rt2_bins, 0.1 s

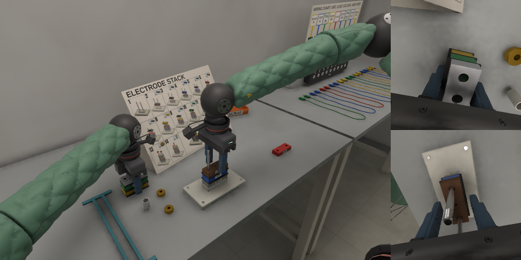R 539 283 97, 0 0 -100, 93 38 0, 46. L 607 527 12, 0 0 -100, -93 -38 0, 38. Camera -14 489 561, 83 -22 -51, -26 -96 -2

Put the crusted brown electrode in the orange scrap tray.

0 128 128 128 128 128 128 148 128 128 128 128 128 128 191
